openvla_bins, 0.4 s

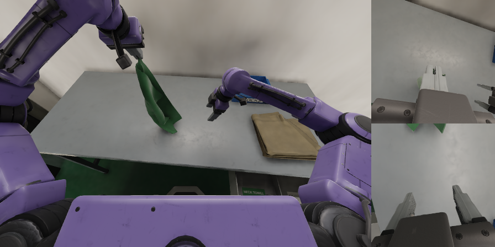R 122 -57 610, -25 44 86, 1 -89 46, 70. L -159 -234 413, 2 -5 100, 100 -4 -2, 3. Base. Head 0 57. Camera 1454, 0 -54 -84

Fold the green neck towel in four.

128 128 128 128 128 128 189 139 110 105 133 128 132 2 128 128 128 128 128
